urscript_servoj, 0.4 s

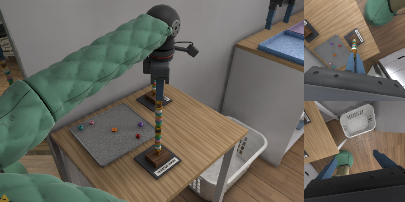R joints -9 123 27 112 -54 91 -147, 595 -441 363, 0 0 -100, 0 -100 0, 110. L joints 114 48 -87 123 114 -98 -52, 576 143 280, 0 0 -100, -77 64 0, 4. Torso joints 479. Base. Camera 106 528 712, 64 -49 -60, -60 -80 1
servoj([-0.1625, 2.1402, 0.4788, 1.9618, -0.9510, 1.5836, -2.5572]) # right
rq_move(0) # right
servoj([1.9822, 0.8316, -1.5195, 2.1473, 1.9953, -1.7116, -0.9122]) # left
rq_move(245) # left
set_torso([0.479])
set_base([0.000, 0.000, 0.0000])

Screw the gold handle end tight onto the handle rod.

servoj([-0.1636, 2.1384, 0.4771, 1.9651, -0.9535, 1.5808, -2.5558]) # right
servoj([1.9013, 0.8270, -1.4296, 2.1506, 1.9684, -1.7629, -1.6497]) # left
rq_move(241) # left
set_torso([0.482])
set_base([0.000, 0.000, 0.0002])
